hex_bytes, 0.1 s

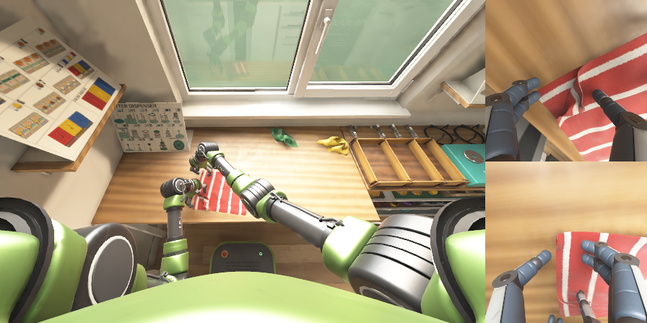R -227 830 438, 1 100 0, 100 -1 -1, 45, tips 0 -32 145, 12 30 146, -12 30 147. L -239 835 292, -4 100 -6, 65 7 76, 80, tips 0 49 146, 12 -47 147, -12 -47 147. Base. Head 0 58. Camera 1640, 0 85 53, 100 0 0

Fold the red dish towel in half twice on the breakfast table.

7FF7FC806800800800A3E8008008008008008008008008008008008008008008005D4800800800800800800800800800800800800800800
